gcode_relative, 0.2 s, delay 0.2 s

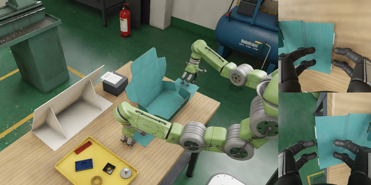R 590 -254 1, -1 29 -96, -2 96 29, 44, tips 18 -30 130, 18 30 130, -18 30 131, -18 -30 131. L 578 282 7, 1 -29 -96, -2 96 -29, 44, tips 19 30 130, 18 -30 131, -18 -30 131, -18 30 131. Base. Camera 74 871 1018, 47 -57 -67, -77 -63 0

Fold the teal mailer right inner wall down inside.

T1 G91 G1 X0.6 Y4.1 Z3.8 A3.2 B0.1 C0.1 S43.9
T2 G91 G1 X0.8 Y-3.5 Z4.3 A-2.9 B0.0 C0.5 S43.8
T2 M100 (middle) 0.0 -0.9 1.0
